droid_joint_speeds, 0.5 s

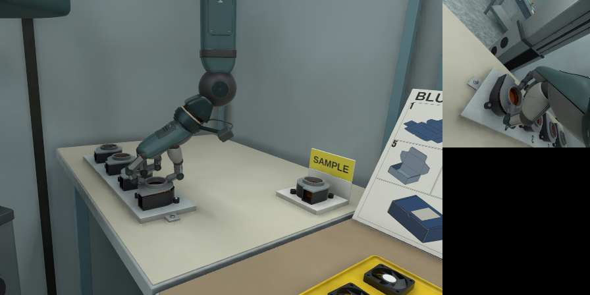R joints 62 75 103 43 160, 186 -240 44, 15 17 -97, -70 71 2, 26, tips 16 19 106, 16 75 107, 6 44 63. Torso joints 914. Base. Camera -354 -562 286, 92 31 -24, 33 -94 5

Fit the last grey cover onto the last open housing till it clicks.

[0.00, 0.02, -0.01, -0.01, -0.01, 0.88, 0.000, 0.000, 0.000, 0.000, 0.000, 0.000, 0.000, 0.000, 0.000, 0.000, 0.000, 0.000, 0.000]
